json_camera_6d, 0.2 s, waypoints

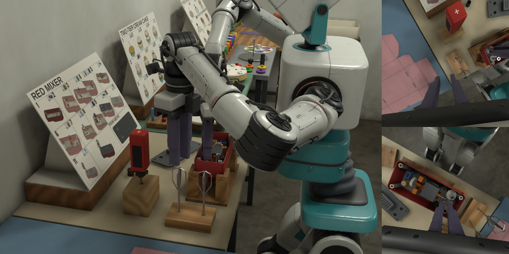R 44 76 1291, -2 91 41, 12 41 -90, 12. L -26 68 1068, -1 91 41, 55 -34 76, 30. Base. Camera 1549, 1 -91 -41
{"right": {"position": [0.044, 0.076, 1.291], "rotation": [0.993, -0.033, 0.112, 0.116, 0.410, -0.905], "gripper": 0.012}, "left": {"position": [-0.026, 0.068, 1.068], "rotation": [-0.833, -0.239, 0.500, 0.554, -0.339, 0.760], "gripper": 0.030}, "base": [0.000, 0.000, 0.000]}

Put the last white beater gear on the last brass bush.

{"right": {"position": [0.044, 0.078, 1.292], "rotation": [0.993, -0.034, 0.112, 0.116, 0.411, -0.904], "gripper": 0.000}, "left": {"position": [-0.026, 0.068, 1.068], "rotation": [-0.833, -0.239, 0.500, 0.554, -0.339, 0.760], "gripper": 0.030}, "base": [0.000, 0.000, 0.000]}
